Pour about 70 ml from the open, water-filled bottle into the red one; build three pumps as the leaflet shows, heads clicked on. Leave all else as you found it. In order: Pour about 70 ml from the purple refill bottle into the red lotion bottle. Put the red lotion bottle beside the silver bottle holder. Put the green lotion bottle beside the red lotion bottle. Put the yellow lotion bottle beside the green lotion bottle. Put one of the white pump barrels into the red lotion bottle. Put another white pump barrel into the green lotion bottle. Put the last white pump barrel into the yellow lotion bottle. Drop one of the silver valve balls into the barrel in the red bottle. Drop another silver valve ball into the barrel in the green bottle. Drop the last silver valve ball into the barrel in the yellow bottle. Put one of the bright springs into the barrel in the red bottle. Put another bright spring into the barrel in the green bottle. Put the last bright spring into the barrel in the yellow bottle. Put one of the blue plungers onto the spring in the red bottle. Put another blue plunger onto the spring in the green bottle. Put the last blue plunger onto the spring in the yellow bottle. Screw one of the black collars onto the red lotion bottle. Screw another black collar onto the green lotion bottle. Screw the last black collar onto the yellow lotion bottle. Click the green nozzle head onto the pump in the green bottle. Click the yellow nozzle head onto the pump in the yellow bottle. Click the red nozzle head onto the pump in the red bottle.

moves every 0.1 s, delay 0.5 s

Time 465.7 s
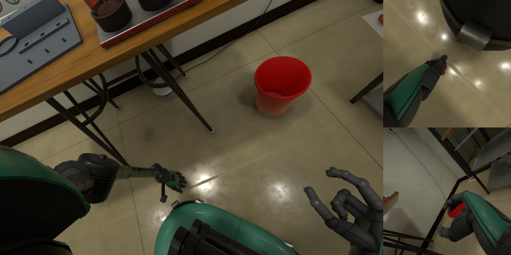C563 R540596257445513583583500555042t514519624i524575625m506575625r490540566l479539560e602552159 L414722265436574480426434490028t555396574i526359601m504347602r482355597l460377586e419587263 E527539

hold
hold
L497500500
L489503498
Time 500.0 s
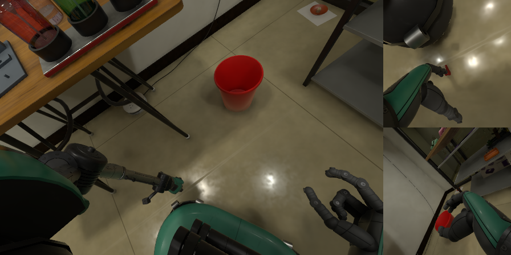C563 R540597257445513583584500555042t514519624i524575625m506575625r490540566l479539560e602553159 L421717273457575549448434554096t515512623i524394624m506394625r490460566l479461559e412582267 E527539

L497504502502505502500
L494509504504509503500
L494511504504507502500
L495511504502503501500
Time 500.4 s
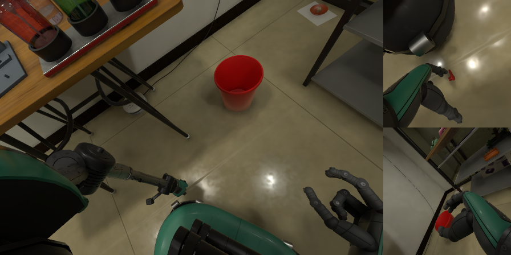C563 R540597257445513583584500555042t514519624i524575625m506575625r490540566l479539560e602553159 L425718270459577550451436559096t515512623i524394624m506394625r490460566l479461559e416584268 E527539

L496510502
L499509501
L500507500
L501506500
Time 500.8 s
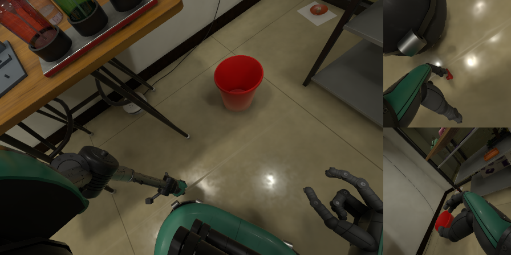C563 R540597257445513583584500555042t514519624i524575625m506575625r490540566l479539560e602553159 L424721272461574555458432560096t515512623i524394624m506394625r490460566l479461559e417586266 E527539

L499505500
L500505500
L500505500
L500504500i500499500
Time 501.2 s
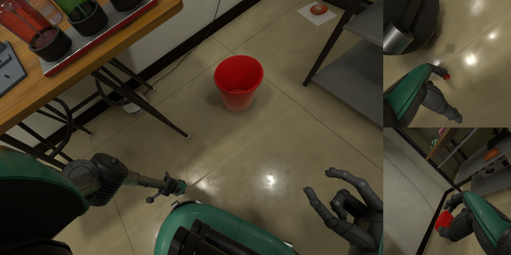C563 R540597257445513583584500555042t514519624i524575625m506575625r490540566l479539560e602553159 L423725272461573556459432560096t515512623i524394624m506394625r490460566l479461559e423589262 E527539

hold
L500501501
Lm501499500
Li499497499
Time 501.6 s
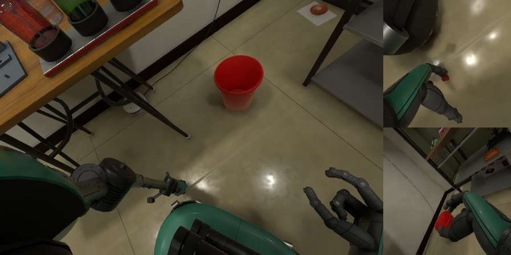C563 R540597257445513583584500555042t514519624i524575625m506575625r490540566l479539560e602553159 L422727272461573556459432561096t515512623i524395624m506394625r490460566l479461559e427591259 E527539

Lm501498500
L499497501
L500494501t500497501i499502501m501503501
L500492501t500495501i500504501m500505500
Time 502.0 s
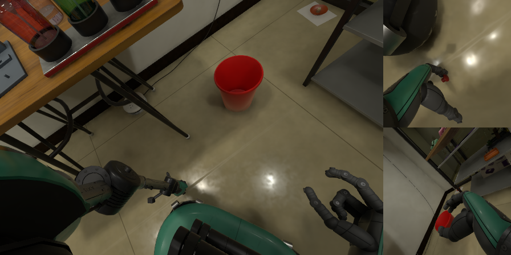C563 R540597257445513583584500555042t514519624i524575625m506575625r490540566l479539560e602553159 L422728272462574556459432561096t515512623i524396625m506395625r490460566l479461559e429592258 E527539

L500492500t500493501i500507501m500507500
L500493500t500490500i500510500m500510499
L500495500t500487500i500512500m500512500
Lt499488500i500511500m500512500
